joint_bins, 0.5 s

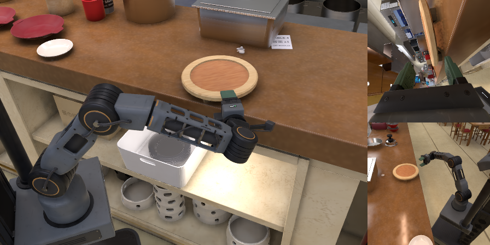R joints 26 33 79 79 98 157, 580 -48 1054, 24 96 -13, -4 -13 -99, 66. Torso joints 365. Camera 243 -810 1705, 20 73 -65, 95 -31 -6

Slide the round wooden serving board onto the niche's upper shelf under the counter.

109 124 138 135 110 126 179 128
